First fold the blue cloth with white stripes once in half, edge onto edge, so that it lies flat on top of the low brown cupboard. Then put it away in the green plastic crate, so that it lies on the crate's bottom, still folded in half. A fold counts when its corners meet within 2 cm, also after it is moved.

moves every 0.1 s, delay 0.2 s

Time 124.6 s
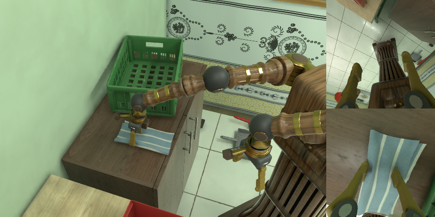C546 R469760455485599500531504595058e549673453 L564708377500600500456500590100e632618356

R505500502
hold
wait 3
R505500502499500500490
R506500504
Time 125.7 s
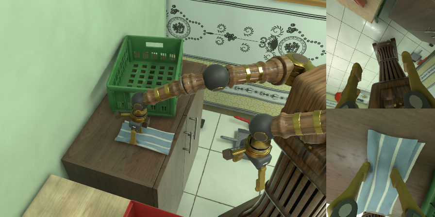C546 R469760456485599500531505595053e549672453 L564708377500600500456500590100e632618356

hold
hold
R504499500498500501507
R503498498495500502500
R503497499491500503500
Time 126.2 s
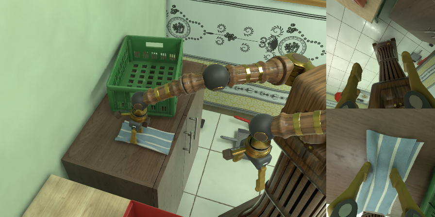C546 R469760457485599500531505595050e549671454 L564708377500600500456500590100e632618356

R503497500489500504504
R503496502488501504500
R503497502489501504500
R503498503492500503500
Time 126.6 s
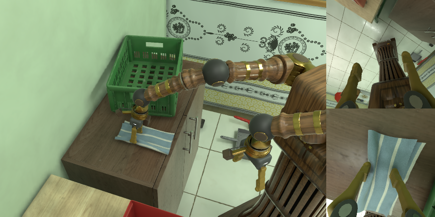C546 R469760456482598489531516594050e549667458 L565708377500600500456500590100e632618356

hold
hold
hold
R503500500498500501506
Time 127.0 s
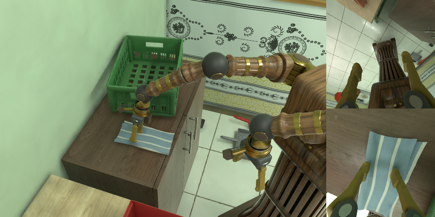C546 R469759457479596482530523592054e549665461 L565708377500600500456500590100e632618356

R503499499497500501510
R502500498500501500500
R502502499504501499500
R503503500507500498497
R504504501509500497493
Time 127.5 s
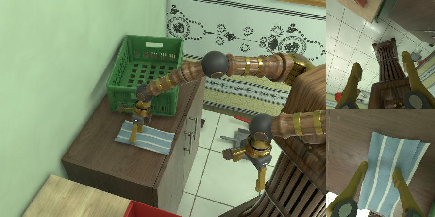C546 R469759456479596482531524592064e549665460 L565708377500600500456500590100e632618356

R504504502509500497500
R505503502509500497496
R505503503509500497500
R506503502508500498500
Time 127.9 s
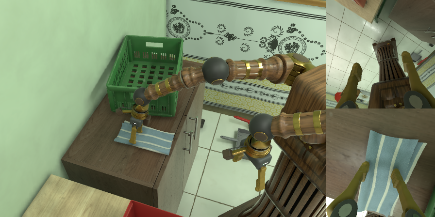C546 R469760456483598492531513594054e549669456 L564708377500600500456500590100e632618356

R505502502505500499500
hold
hold
hold
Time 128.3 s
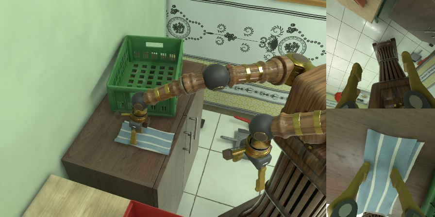C546 R469760456485599501532504595053e549672453 L564708377500600500456500590100e632618356

R505501502502500499496
R505501503503500499500
R505502502504500499500
R506502502504500499505
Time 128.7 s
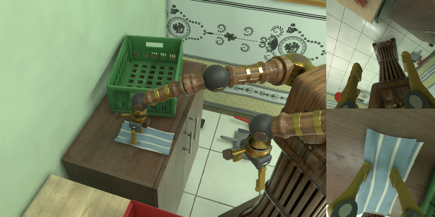C546 R469761457486599502532502595049e549672453 L565708377500600500456500590100e632618356

hold
R506502503501500499507
R506502504
hold
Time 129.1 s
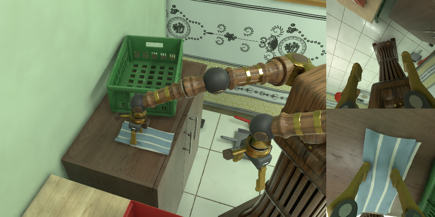C546 R469761457487599506531498595057e549674452 L565708377500600500456500590100e632618356

hold
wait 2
R506502504500501500500
R506503504499501501504
R507503505
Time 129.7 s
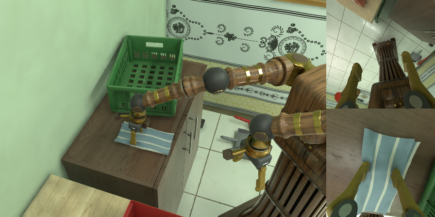C546 R469761457487599505531499595058e549674452 L565708377500600500456500590100e632618356

R507503506500501500508
hold
R506502505
hold
